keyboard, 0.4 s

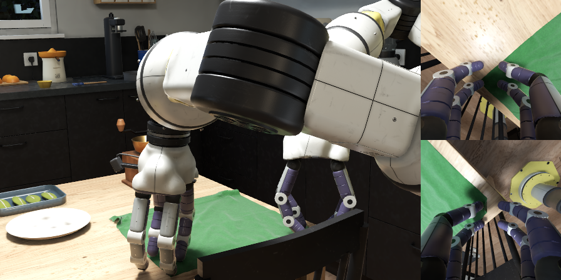R 229 454 1145, -2 99 -11, 98 0 -21, 37, tips 29 -32 235, 29 31 235, -29 32 234, -29 -32 235. L -109 455 999, -10 100 2, 21 0 98, 38, tips 29 32 235, 29 -32 234, -29 -32 235, -29 32 234. Camera 1232, 0 21 98, 100 2 0

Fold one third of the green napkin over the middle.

R> a3 w1 x10 thumb 0 5 0 index 0 -5 -1 middle 0 -5 0 ring 0 5 0 L> x10 thumb 0 -5 0 index 0 6 0 middle 0 6 0 ring 0 -5 0
